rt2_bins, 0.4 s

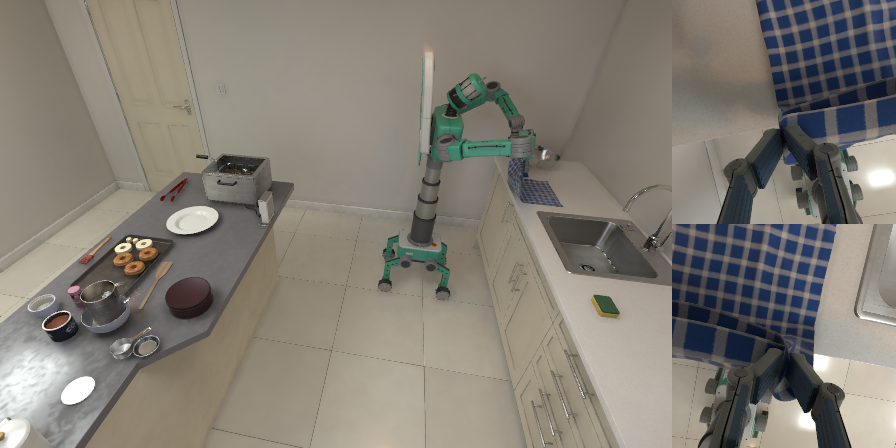R 516 -131 188, 29 0 -96, 0 -100 0, 5. L 517 106 187, 30 0 -96, 0 -100 0, 4. Base. Camera -247 -2171 1107, -15 80 -58, 98 19 1

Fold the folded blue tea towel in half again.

0 129 129 127 128 128 128 255 129 128 128 128 128 128 242 183 128 128
